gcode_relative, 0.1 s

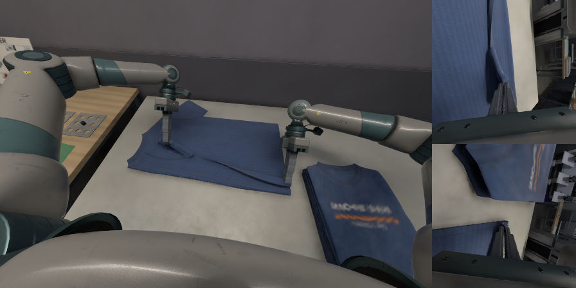R 379 -229 44, -73 0 -68, -68 0 73, 4. L 475 276 82, -69 0 -73, -73 0 69, 4. Base. Camera 129 11 573, 58 8 -81, 14 -99 0

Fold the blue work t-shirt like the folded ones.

T1 G91 G1 X-2.9 Y-0.7 Z2.6 A0.1 B-1.4 C0.1 S0.0
T2 G91 G1 X-11.7 Y0.8 Z11.5 A0.0 B-1.4 C0.0 S0.0
